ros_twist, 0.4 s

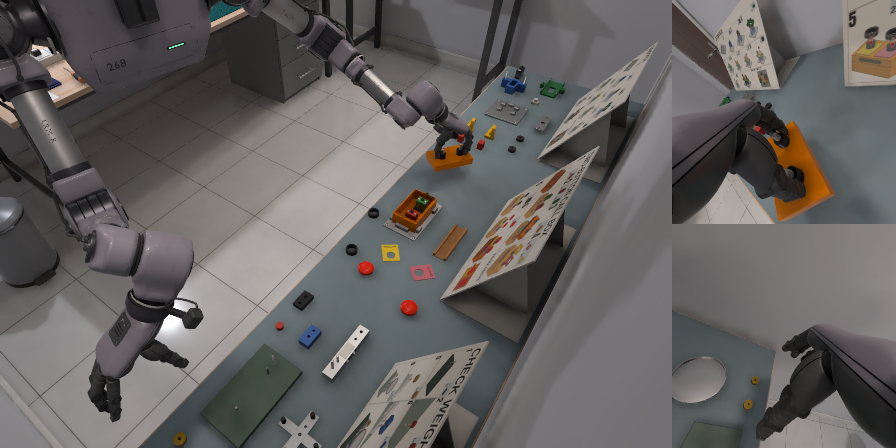R 562 -288 1038, 11 -1 -99, 4 -100 2, 96, tips 15 -12 123, 26 105 124, 5 106 125, -16 106 122, -40 102 103. L 347 686 885, 0 1 -100, -37 -93 -1, 71, tips 14 -3 125, 24 -88 126, 5 -90 125, -11 -40 60, -27 -38 55. Base. Camera 988 -228 1720, -55 41 -73, 62 79 -2

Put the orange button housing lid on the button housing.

right_twist: {linear: {x: 0.000, y: 0.000, z: 0.000}, angular: {x: 0.00, y: 0.00, z: 0.00}}
right_gripper: {position: 0.096}
right_thumb: {thumb_x: 0.000, thumb_y: 0.000, thumb_z: 0.000}
right_index: {index_x: 0.000, index_y: 0.000, index_z: 0.000}
right_middle: {middle_x: 0.000, middle_y: 0.000, middle_z: 0.000}
right_ring: {ring_x: 0.000, ring_y: 0.000, ring_z: 0.000}
right_little: {little_x: 0.000, little_y: 0.000, little_z: 0.000}
left_twist: {linear: {x: 0.077, y: -0.230, z: 0.045}, angular: {x: 0.01, y: 0.00, z: 0.71}}
left_gripper: {position: 0.056}
left_thumb: {thumb_x: 0.000, thumb_y: 0.000, thumb_z: 0.000}
left_index: {index_x: 0.000, index_y: 0.000, index_z: 0.000}
left_middle: {middle_x: 0.000, middle_y: 0.000, middle_z: 0.000}
left_ring: {ring_x: 0.000, ring_y: -0.004, ring_z: -0.007}
left_little: {little_x: 0.000, little_y: -0.004, little_z: -0.008}
cmd_vel: {linear: {x: 0.000, y: 0.000}, angular: {z: 0.000}}
